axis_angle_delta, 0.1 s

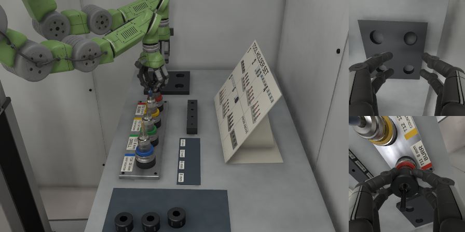R 447 247 124, -1 1 -100, -84 54 1, 21, tips 20 -21 145, 18 16 145, -18 21 145, -18 -29 146. L 483 523 118, -1 0 -100, 5 100 0, 51, tips 18 34 147, 18 -34 147, -18 -34 147, -18 34 146. Base. Camera 532 -1004 812, 0 83 -55, 100 -1 -3

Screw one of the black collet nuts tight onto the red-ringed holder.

right position: 0.2 -0.2 0.1; rotation: -0.01 -0.01 -1.00 30.5; gripper: 0.7; thumb: -0.2 2.2 -1.0; index: 0.0 -3.3 -1.9; middle: 0.1 -3.5 -1.8; ring: 0.1 3.9 -1.8
left position: 0.0 0.0 0.0; rotation: 0.99 0.15 -0.08 0.1; gripper: 5.1; thumb: 0.0 0.0 0.0; index: 0.0 0.0 0.0; middle: 0.0 0.0 0.0; ring: 0.0 0.0 0.0
base: 0.0 0.0 0.0
